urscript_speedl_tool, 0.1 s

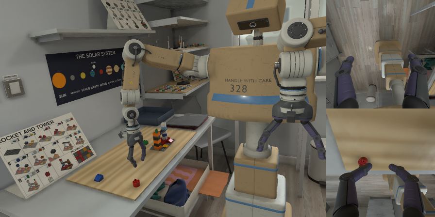R -162 499 917, 3 100 0, 50 -1 87, 39, tips 0 -29 146, 0 27 147. L 319 311 555, 0 100 0, -88 0 47, 126, tips 0 75 146, 0 -74 147. Base. Camera 591, -3 27 96, 100 10 0

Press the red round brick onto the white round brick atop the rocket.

speedl(in_tool([-0.037, -0.176, 0.067, 0.01, 0.10, -0.32]), a=5) # right
rq_move(175) # right
set_thumb([0.000, 0.000, 0.000]) # right
set_index([0.000, 0.000, 0.000]) # right
speedl(in_tool([0.000, 0.000, 0.000, 0.00, 0.00, 0.00]), a=5) # left
rq_move(0) # left
set_thumb([0.000, 0.000, 0.000]) # left
set_index([0.000, 0.000, 0.000]) # left
set_base([0.000, 0.000, 0.00])
